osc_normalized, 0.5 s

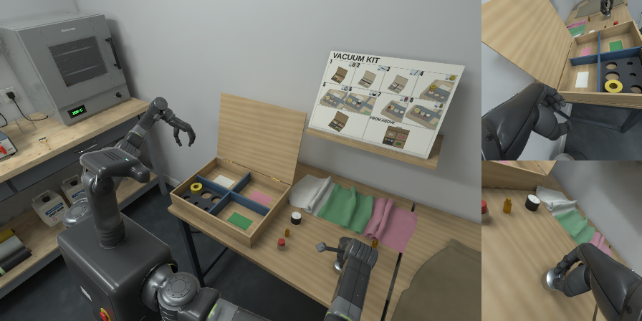R 520 -492 46, 0 0 -100, 94 34 0, 9, tips 15 30 125, 23 52 126, 6 57 126, -10 41 66, -22 39 60. L 636 366 177, -15 -9 -98, -57 82 1, 31, tips 15 -23 124, 21 -70 125, 4 -70 125, -12 -70 121, -27 -72 109. Base. Camera -85 -551 903, 63 49 -60, 58 -81 -6

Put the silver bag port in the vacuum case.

[-0.020, -0.031, 0.024, 0.001, -0.005, 0.014, 0.54, -0.006, -0.019, 0.005, 0.006, 0.092, -0.003, 0.001, 0.098, -0.006, 0.000, 0.000, 0.000, 0.000, 0.000, 0.000, 0.000, 0.000, 0.000, 0.000, 0.000, 0.000, 0.34, 0.000, 0.000, 0.000, 0.000, 0.000, 0.000, 0.000, 0.000, 0.000, 0.000, 0.000, 0.000, 0.000, 0.000, 0.000, 0.000, 0.000, 0.000]
